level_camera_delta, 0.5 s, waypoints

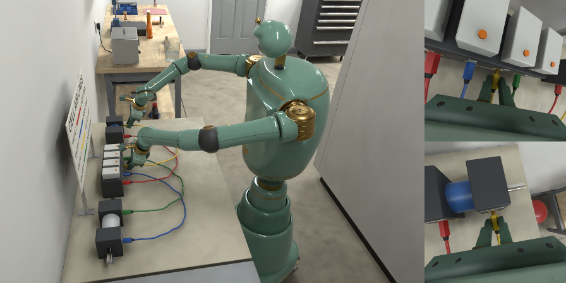R -373 932 1479, -44 90 7, -20 -17 97, 15. L -305 932 1153, -47 86 19, -19 -31 93, 15. Base. Camera 1843, 3 57 82, 100 -5 0

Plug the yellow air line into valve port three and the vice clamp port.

R487499497500500500485 L487500497500500500485 B500500500
